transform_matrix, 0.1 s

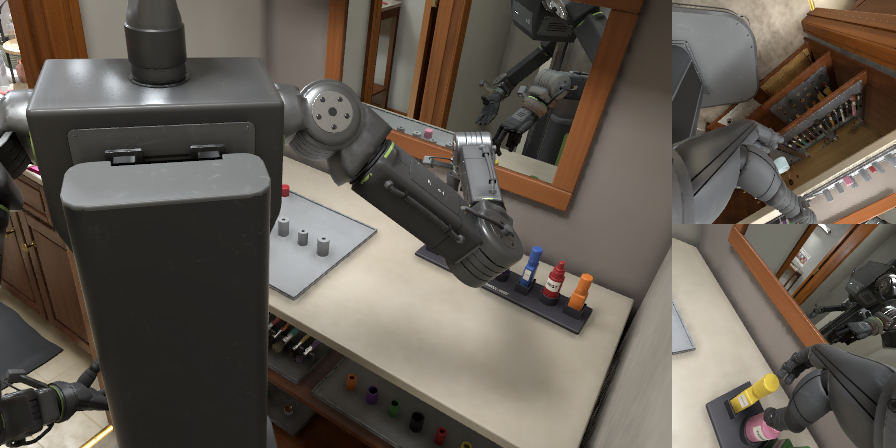R 323 -602 990, 3 -2 -100, 87 -49 4, 38, tips 13 14 104, 20 65 105, 5 65 105, -8 33 55, -18 33 50. L 146 114 815, 64 -73 22, -5 25 97, 81, tips 13 10 103, 18 -89 104, 3 -90 105, -11 -90 102, -24 -88 86. Base. Camera -620 -2 1621, 78 -28 -56, -28 -96 8
right matrix: 0.486 0.873 0.031 0.323 0.874 -0.485 -0.019 -0.602 -0.002 0.037 -0.999 0.990; gripper: 0.038; thumb: 0.013 0.014 0.104; index: 0.020 0.065 0.105; middle: 0.005 0.065 0.105; ring: -0.008 0.033 0.055; little: -0.018 0.033 0.050
left matrix: 0.764 -0.053 0.644 0.146 0.634 0.248 -0.732 0.114 -0.121 0.967 0.223 0.815; gripper: 0.081; thumb: 0.013 0.010 0.103; index: 0.018 -0.089 0.104; middle: 0.003 -0.090 0.105; ring: -0.011 -0.090 0.102; little: -0.024 -0.088 0.086
base: 0.000 0.000 0.000

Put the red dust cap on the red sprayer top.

right matrix: 0.376 0.926 0.033 0.379 0.927 -0.376 -0.006 -0.551 0.007 0.033 -0.999 0.976; gripper: 0.039
left matrix: 0.764 -0.053 0.643 0.146 0.634 0.248 -0.732 0.114 -0.121 0.967 0.223 0.815
